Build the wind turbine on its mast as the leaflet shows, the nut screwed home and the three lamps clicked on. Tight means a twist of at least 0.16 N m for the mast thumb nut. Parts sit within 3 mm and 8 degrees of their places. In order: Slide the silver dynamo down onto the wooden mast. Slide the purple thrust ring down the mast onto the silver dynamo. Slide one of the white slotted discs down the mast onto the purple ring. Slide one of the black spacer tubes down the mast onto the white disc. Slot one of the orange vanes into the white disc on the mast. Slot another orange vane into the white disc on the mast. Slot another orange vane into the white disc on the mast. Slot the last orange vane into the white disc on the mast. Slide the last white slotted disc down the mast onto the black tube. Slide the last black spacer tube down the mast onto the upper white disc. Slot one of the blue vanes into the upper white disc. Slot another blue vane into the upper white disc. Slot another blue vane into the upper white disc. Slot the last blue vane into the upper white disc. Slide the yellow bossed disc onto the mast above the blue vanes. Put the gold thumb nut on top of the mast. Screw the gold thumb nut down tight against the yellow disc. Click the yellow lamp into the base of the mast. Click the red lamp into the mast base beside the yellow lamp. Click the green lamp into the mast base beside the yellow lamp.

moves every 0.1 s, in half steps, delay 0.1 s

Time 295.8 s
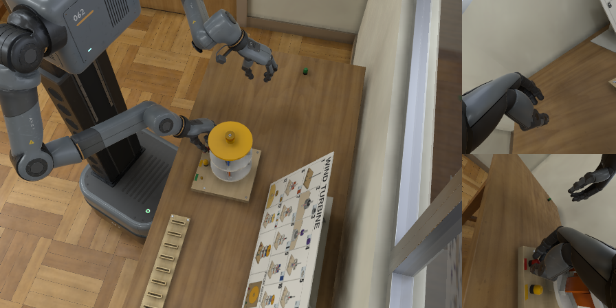C560 R480824442525593474580496560013t517530624i525559625m506562625r487542560e370768401 L519795490502600500401502513030t517477624i526430625m506430624r487460567e457762573

R498500500t500497500i501508499m500505500r500499504
Rm500503500r500499505
Rr500499504
R500500500r500500503
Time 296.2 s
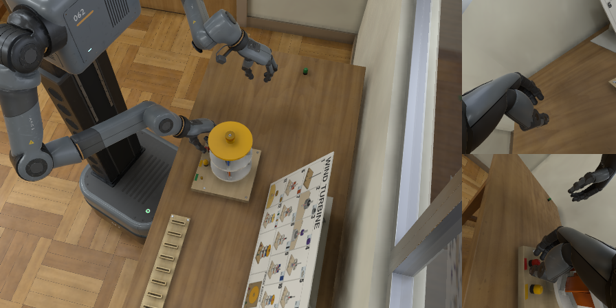C560 R480824442525593474580496560022t517527624i525566624m506566625r487540565e370768401 L519795490502600500401502513030t517477624i526430625m506430624r487460567e457762573

Rt499500500r500500502
hold
hold
R490488512 L512506510502500500500
R480474524 L527516523508502500500
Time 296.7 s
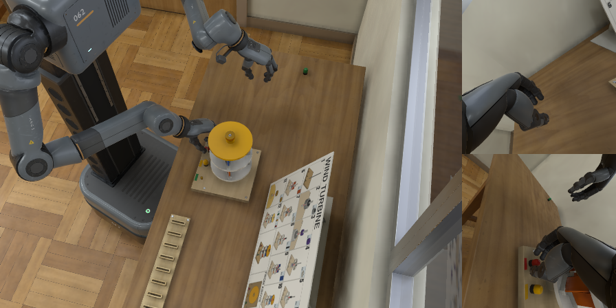C560 R479823443525593474580496560023t517527624i525567624m506566625r487540567e370768401 L520795491502600501401502513030t517477624i526430625m506430624r487460567e457761573

R467466529 L542526539512504500500
R457462521500504502500 L555532550516504497500e520478519
R456460482505514503500 L567540560518504497500e524476518
R459462437507528505500 L576542565520504496500e527476513
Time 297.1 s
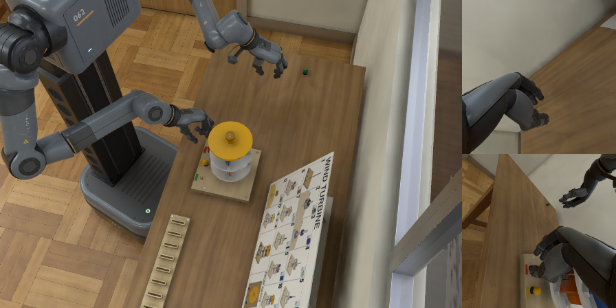C560 R471815445523594474583496556023t517527624i525567624m506566625r487540567e362767402 L531802501503599512401501516030t517477624i526430625m506430624r487460567e461757576

R467468406509536506500 L578542564520504498500
R475474395512538508500 L576540565522506498500
R486476389514540508500 L579540568522506496500
R498476386513540506500 L577542571519504494500
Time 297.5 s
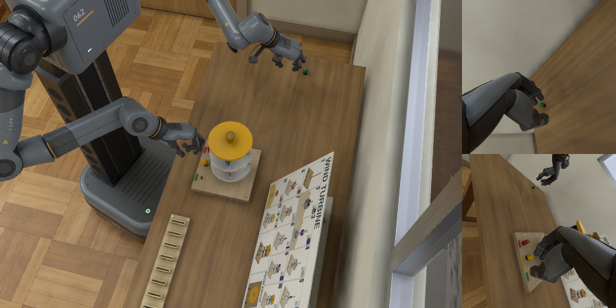C560 R465809424511597478595496531023t516527624i525567624m506566625r487540567e352761398 L549811516505596528402500520030t517477624i526430625m506430624r487460567e467754577

R511478388511538504500 L569538562517504495500
R519480388511538504500 L559532554516504497500
R525478387513536502500 L544524538512504498500e521492494
R527478389512536500500 L529518525507502497500
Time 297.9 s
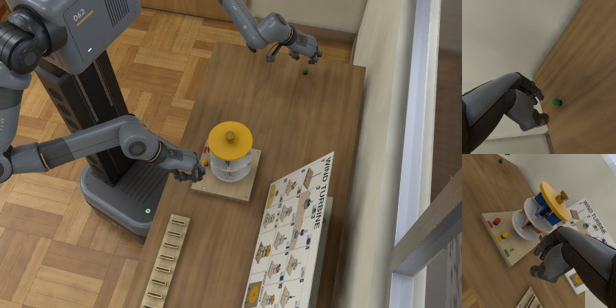C560 R468804400504599486600497503023t516527624i525567624m506566625r487540567e353758393 L562818527508592538403500523030t517477624i526430625m506430624r487460567e472752575

R530478392510534500500 L515508513
R537478395510532500500 L505502505502500500500
R545476395510532498500
R551476396510532498500 L500500498
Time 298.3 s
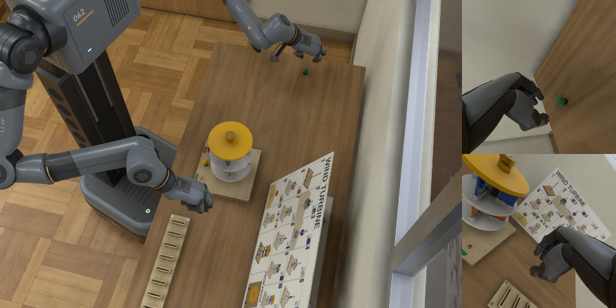C560 R476800377502600494598497478023t516527624i525567624m506566625r487540567e361758389 L564819529509591540403500523030t517477624i526430625m506430624r487460567e473752574

R549480407508528498500
R542484423506522497500
R529490441504516497500
R519494460504512497500
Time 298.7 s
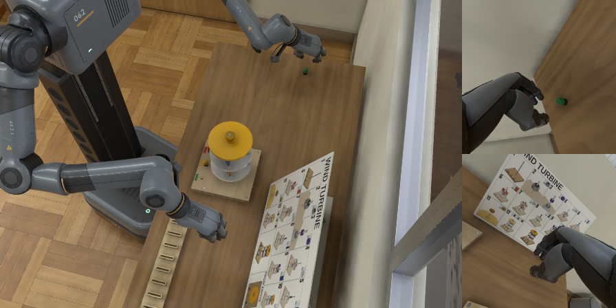C560 R485796360502600499592498462023t516527624i525567624m506566625r487540567e372757386 L564819529509591540403500523030t517477624i526430625m506430624r487460567e473752574

R510496480
hold
R500500500
hold
hold
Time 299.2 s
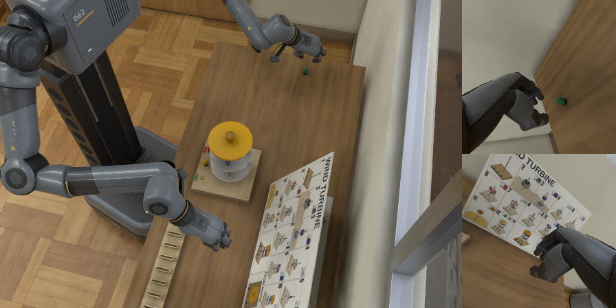C560 R486796357503600500591497459023t516527624i525567624m506566625r487540567e374757385 L564819529509591540403500523030t517477624i526430625m506430624r487460567e473752574

hold
R498500500
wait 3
L496510491
L494524481
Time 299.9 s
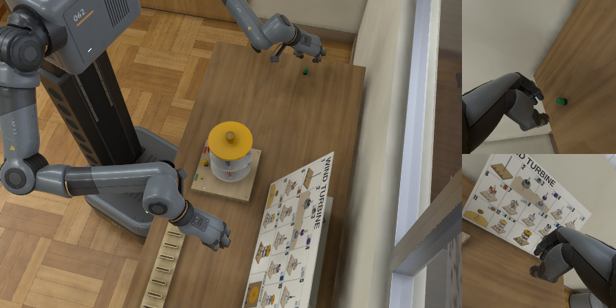C560 R486796357503600500591497459023t516527624i525567624m506566625r487540567e374757385 L564819529509591540403500523030t517477624i526430625m506430624r487460567e473753574

L492532471500502500500
L492534467
L493532473
L495526487
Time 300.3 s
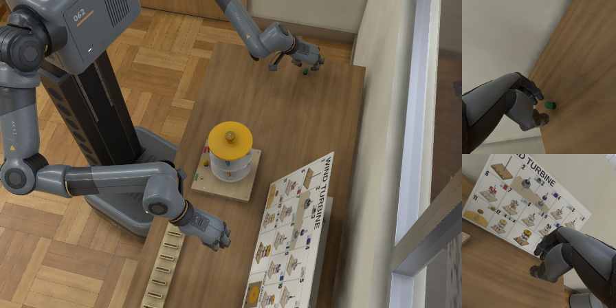C560 R486796357503600500591497459023t516527624i525567624m506566625r487540567e374757385 L562826523509591540403500524030t517477624i526430625m506430624r487460567e473757568

L499514496
L500506498
hold
Lt500495500i500503500m500502500
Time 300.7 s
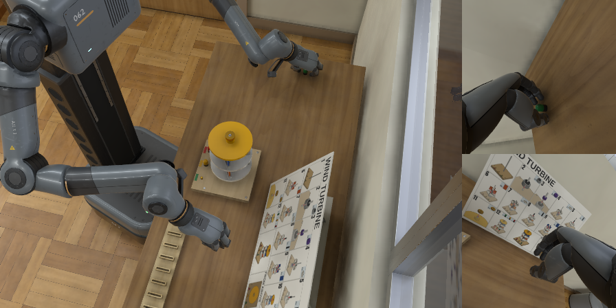C560 R486796357503600500591497459023t516527624i525567624m506566625r487540567e374757385 L562828522510591540403500524030t517477624i526430625m506430624r487460567e473758567

R500500500 Lt500493500i500505500m500504500
Li499506500m500504500
Lt500495500i499506500m500504501
L498502502500500500500t500495500i499506500m500504501
